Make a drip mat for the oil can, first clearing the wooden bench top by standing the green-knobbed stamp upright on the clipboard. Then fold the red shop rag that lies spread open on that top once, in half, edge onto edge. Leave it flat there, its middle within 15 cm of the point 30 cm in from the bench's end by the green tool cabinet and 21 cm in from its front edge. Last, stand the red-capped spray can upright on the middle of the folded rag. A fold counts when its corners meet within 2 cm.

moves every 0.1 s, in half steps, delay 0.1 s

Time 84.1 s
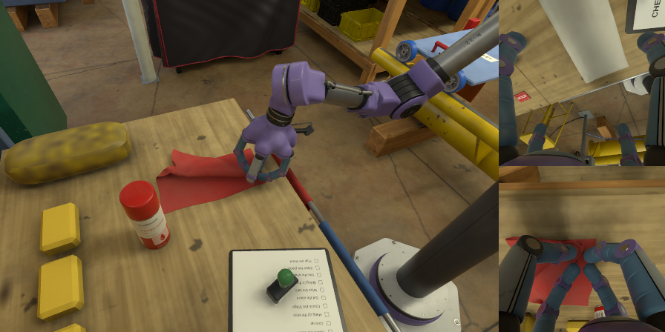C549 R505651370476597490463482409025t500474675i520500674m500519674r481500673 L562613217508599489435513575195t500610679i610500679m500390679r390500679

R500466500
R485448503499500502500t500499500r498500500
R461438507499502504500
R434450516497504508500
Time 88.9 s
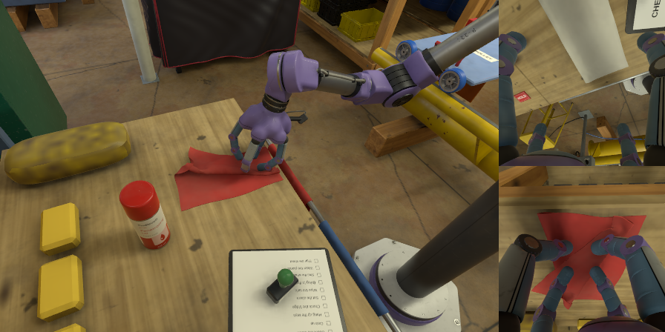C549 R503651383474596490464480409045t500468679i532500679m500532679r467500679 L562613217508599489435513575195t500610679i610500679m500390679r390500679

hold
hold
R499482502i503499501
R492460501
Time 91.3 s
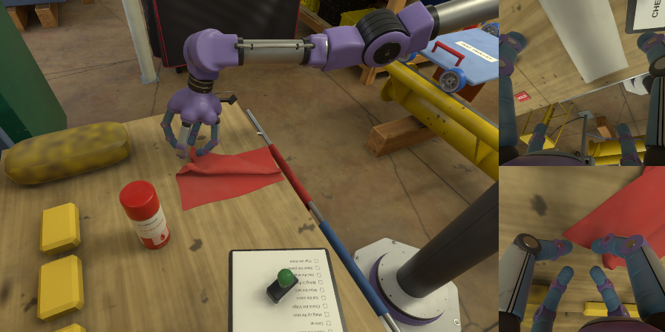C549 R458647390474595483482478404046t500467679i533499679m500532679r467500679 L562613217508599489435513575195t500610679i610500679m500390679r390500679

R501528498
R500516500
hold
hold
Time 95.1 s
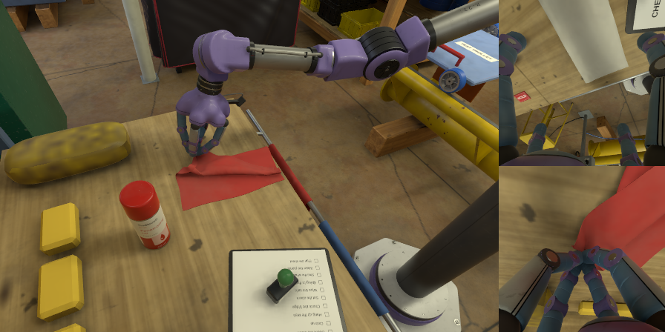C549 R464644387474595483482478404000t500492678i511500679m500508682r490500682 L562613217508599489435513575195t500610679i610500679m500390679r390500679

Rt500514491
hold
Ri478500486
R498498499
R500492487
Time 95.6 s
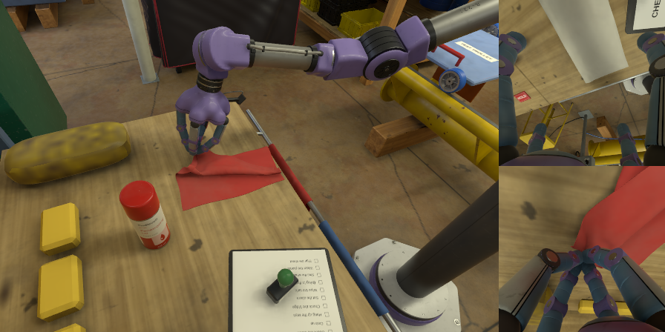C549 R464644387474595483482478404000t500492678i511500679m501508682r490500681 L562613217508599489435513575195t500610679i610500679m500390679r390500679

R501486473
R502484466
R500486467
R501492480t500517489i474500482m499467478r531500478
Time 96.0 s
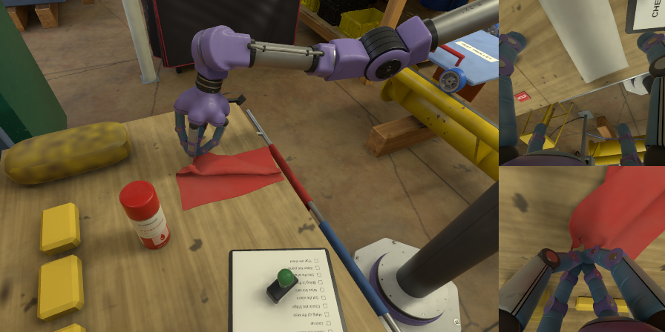C549 R464641382474595483482478404000t500492678i511500679m501508682r490500681 L562613217508599489435513575195t500610679i610500679m500390679r390500679

Rt500520486i469500478m499462473r536500473
Rt500523484i465500474m499460467r540500468
Rt500526482i462500470m499457462r543500464
Rt500527480i460500467m499458463r545500461
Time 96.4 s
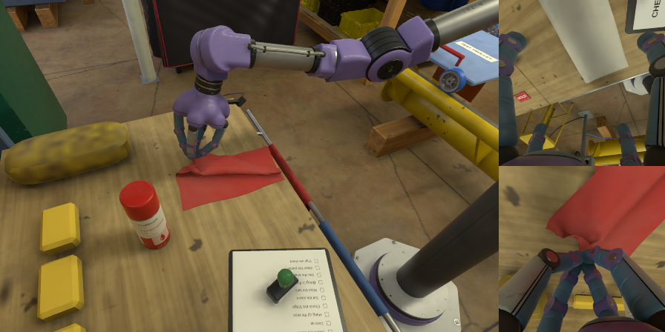C549 R464640380474595483482478404000t500492678i511500678m501508682r490500681 L562613217508599489435513575195t500610679i610500679m500390679r390500679

R500500500500496500500t500516487i472499477m500468471r532499474
R500500503500492500500t500490498i502498493m501498490r501498491
R501500506500488500500t500467503i529497501m501528499r472497500
R502502507500482500500t500465504i533498503m501534501r472498499
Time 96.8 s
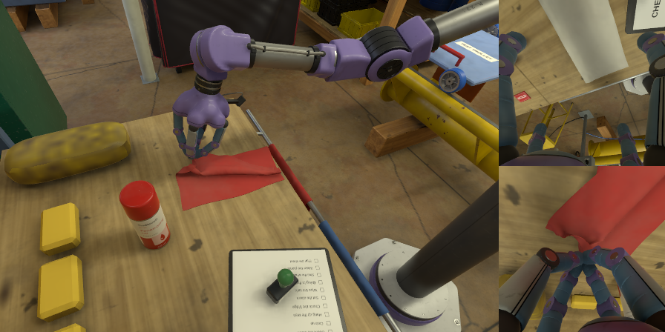C549 R464640380474595482486478404002t500488675i513499675m501510677r489500677 L562613217508599489435513575195t500610679i610500679m500390679r390500679

R501502508500478500500t500475502m500531503r470499502
R501504508500474500500r484500501
R500502510500472500500i504501500m499506500
R501502511500472500500m499502500
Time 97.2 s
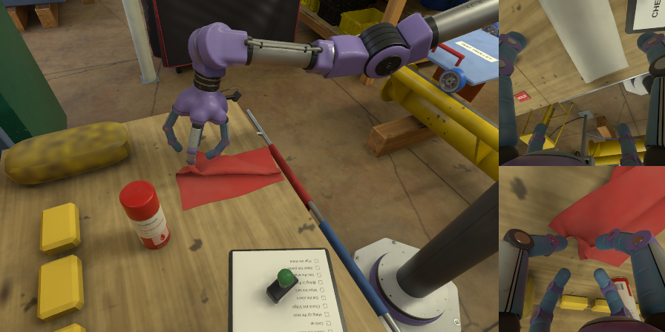C549 R464641381477595479500478402065t500457678i543499679m501542679r459499678 L562613217508599489435513575195t500610679i610500679m500390679r390500679

R500502510500474500500m499500500r499501500
R501504508500476500500t500500501r500501500
R501502506500480500500t500501501i499501500
R502500507500484500500
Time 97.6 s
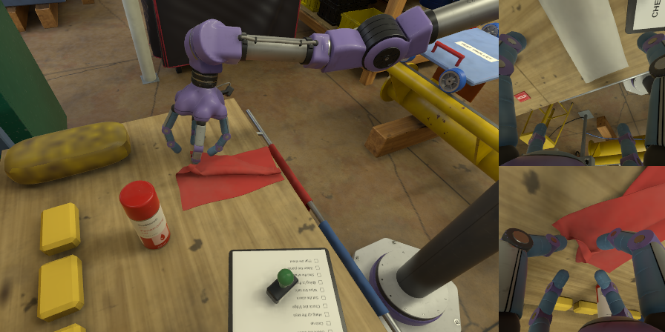C549 R465641383482595474521478405067t500456679i543499679m500543679r457499679 L562614217508599489435513575195t500610679i610500679m500390679r390500679

R502500504500490500500
R500500503500494500500
hold
R499500502
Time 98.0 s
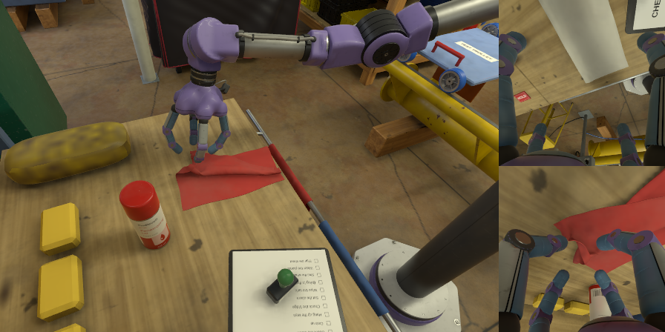C549 R465641384484595473527478406066t500457679i543500679m500543679r457500679 L562613217508599489435513575195t500610679i610500679m500390679r390500679

hold
hold
R502506501500494500500
R503514502497488500500
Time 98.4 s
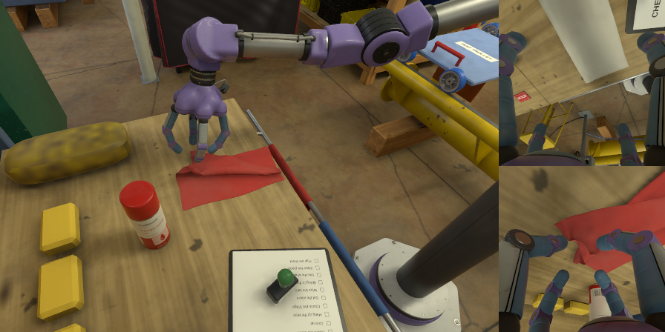C549 R465641384484595473528478406066t500458679i543500679m500543679r457500679 L562613217508599489435513575195t500610679i610500679m500390679r390500679

R505520504496482502500
R505524507495480503500
R506526505495484503500
R505526504496488502500
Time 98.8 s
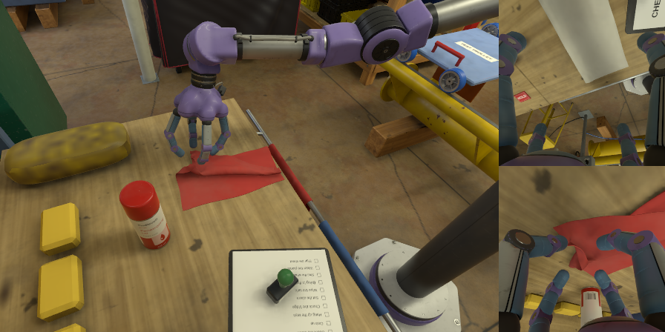C549 R466645385486594469538476411066t500458679i543500679m500543679r457500679 L562613217508599489435513575195t500610679i610500679m500390679r390500679

R502526501
R500522500
R500514500500498500500
Rt500499500
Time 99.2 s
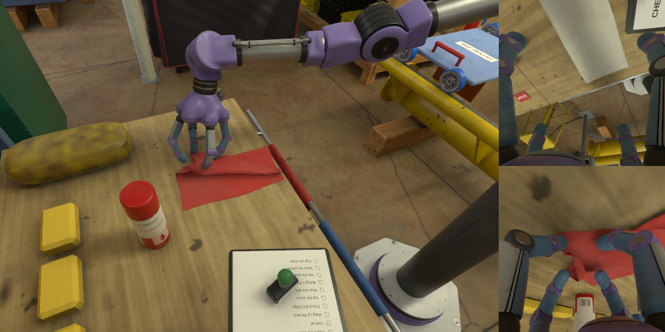C549 R466650386487593467543475413065t500459679i543500679m500543679r457500679 L562613217508599489435513575195t500610679i610500679m500390679r390500679

R501506498
Rt500497501
Rt500503501i496499501m500495500r505500500
R506506502
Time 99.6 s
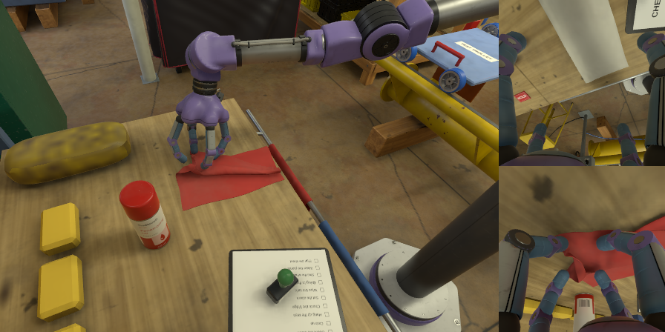C549 R466650386487593467544475414065t500459678i542501678m500543679r457500679 L562613217508599489435513575195t500610679i610500679m500390679r390500679

R512508504t500504500i495499500m500495500r505500500
R515510504t500505500i494500500m500494500r506500500
R515510504t500504500i495500500m500495500r505500500
R515510507t500503501i496500501m500494500r506500500
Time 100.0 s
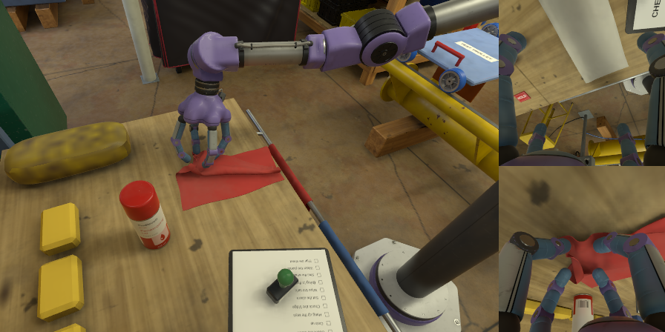C549 R468651386487593467544475414051t500466678i534500678m500536679r464500679 L562613217508599489435513575195t500610679i610500679m500390679r390500679

R515510507t500503501i496500501m500494500r506500500
R516510505t500503501i496500501m500494500r506500500
R516512505t500503501i496500501m500494500r506500500
R516512505t500503501i496500501m500494500r506500500
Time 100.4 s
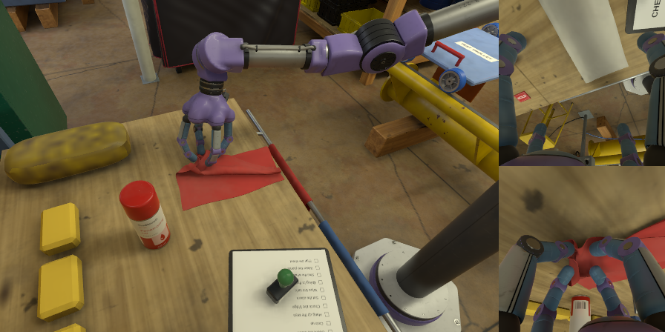C549 R471651387487593467544476414037t500473678i527500679m500530679r470500679 L562613217508599489435513575195t500610679i610500679m500390679r390500679

R516512505t500503501i496499500m500494499r506500499
Rt500502501i496499500m500494499r506500499
Rt500502502i496499501m500494500r506500500
R504508501t500502501
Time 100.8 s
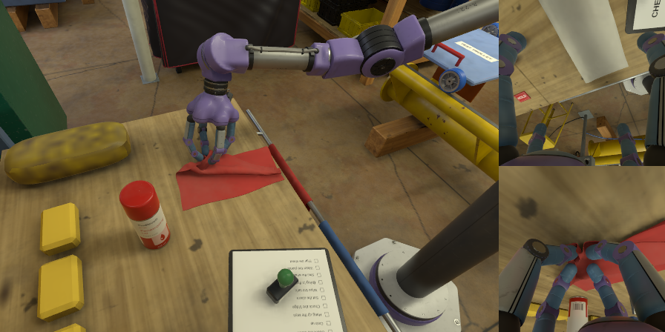C549 R473652388487593467544476414024t500480677i520500678m500523679r477500679 L562613217508599489435513575195t500610679i610500679m500390679r390500679

Rt500502501i496500500m500495500r505500500
Rt500503501i495500500m500494500r506500500
Rt500503501r506500499
Rt500503501i496499500m500494499r506500499
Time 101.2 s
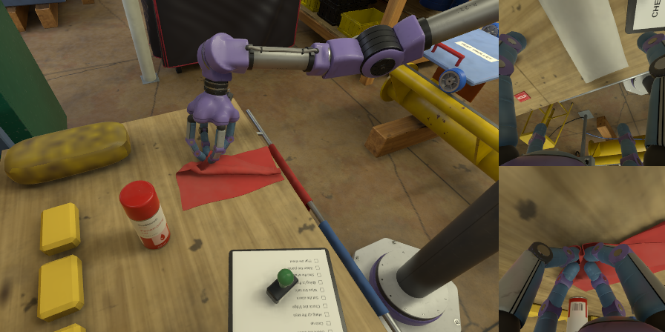C549 R473652388487593467544475414012t500485678i515501679m500517679r483500679 L562613217508599489435513575195t500610679i610500679m500390679r390500679

Rt500503501i495499500m500494500r506500500
Rt500504501i495499500m500494500
Rt500499500i496499499m500494499r507500499
Rt500499499i498498498m500491500r509500499
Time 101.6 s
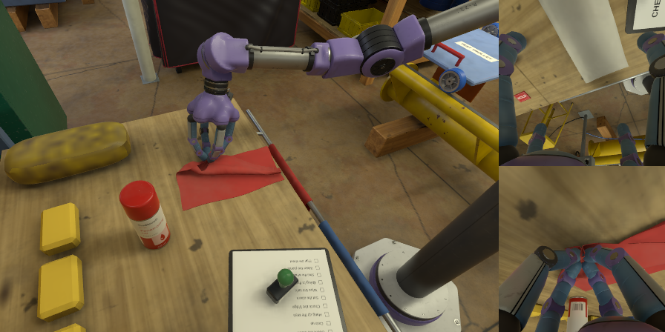C549 R473652388487593467544475414006t500487680i514502680m500513680r487500680 L562613217508599489435513575195t500610679i610500679m500390679r390500679

Rm500491500r510500500
Rm500490499r507500499
Rt500513493i479499488m500477484r523501484
Rt500524485i463499474m500462467r538501467
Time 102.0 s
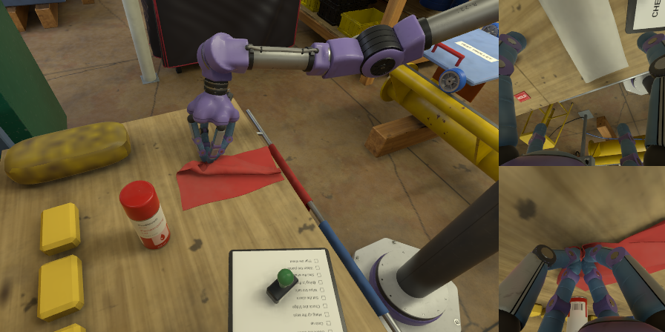C549 R473652388487593466544475414003t500486679i514501680m501509683r490499683 L562613217508599489435513575195t500610679i610500679m500390679r390500679

Rt500532477i454499461m499454453r547502454
Rt500530478m499454457r545503458
Ri455498462m499454458
hold
hold
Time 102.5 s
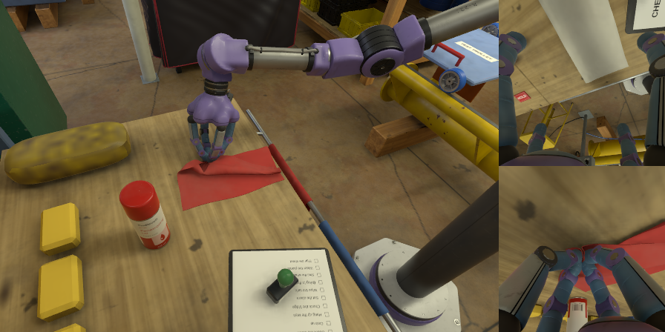C549 R473652388487593466544475414000t500489678i512502678m500508680r492499680 L562613217508599489435513575195t500610679i610500679m500390679r390500679

R501488496
R502470488502498501500
R503456474508490506500t500525482i460498469m500458464r541501465
R506454464514482508500t500520486i466498476m500465472r534501473
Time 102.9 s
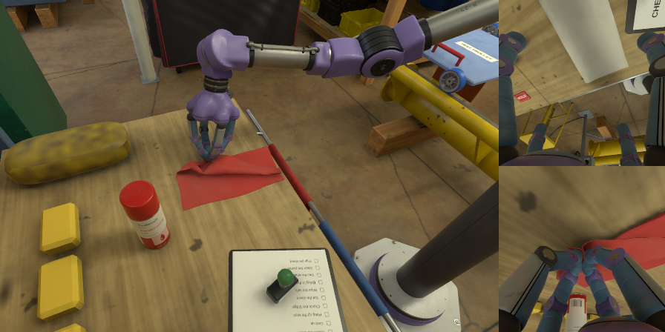C549 R473647386487594468547478415000t500489678i512502678m501508680r492499680 L562613217508599489435513575195t500610679i610500679m500390679r390500679

R508460455518478512500t500516490i472498482m499471479r528501479
R506470454522474515500m500470478r529501478
R507482459518478512500m500471479r528501480
R504488470514484508500t500513492i476498486m500475483r525501484
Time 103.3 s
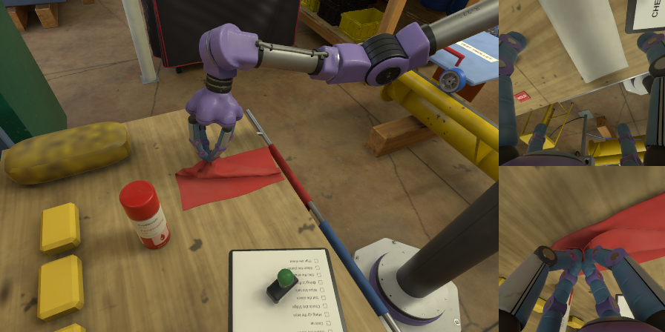C549 R474640377482596479562494422000t500489678i512502679m500508680r491499680 L562614217508599489435513575195t500610679i610500679m500390679r390500679

R503494487509490505500t500514492i476498485m500474482r525501483
Rt500513492m500475483
R500500500i476498485
hold
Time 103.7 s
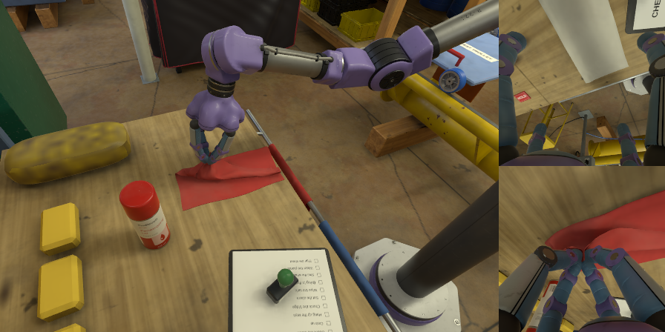C549 R475640375481596482566499425001t500488678i512502679m500509680r491499680 L562613217508599489435513575195t500610679i610500679m500390679r390500679

hold
R500502490504494501500
R500504477512486504500
R502504466521480506500
R501504460524476509500t500515491i474498484m500473481r527501482
